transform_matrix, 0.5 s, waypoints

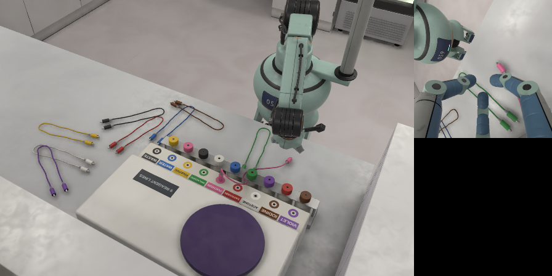R 437 172 128, -59 -8 -80, 80 2 -60, 24, tips 0 -20 146, 17 10 147, -17 10 147. Base. Camera 1360 392 1027, -62 -35 -70, -50 86 1
matrix: -0.063 0.803 -0.593 0.437 0.997 0.022 -0.076 0.172 -0.048 -0.596 -0.802 0.128; gripper: 0.024; thumb: 0.000 -0.020 0.146; index: 0.017 0.010 0.147; middle: -0.017 0.010 0.147
base: 0.000 0.000 0.000

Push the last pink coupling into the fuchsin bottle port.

matrix: -0.131 0.673 -0.728 0.417 0.991 0.082 -0.102 0.180 -0.009 -0.735 -0.678 0.046; gripper: 0.025; index: 0.018 0.010 0.147; middle: -0.018 0.010 0.147
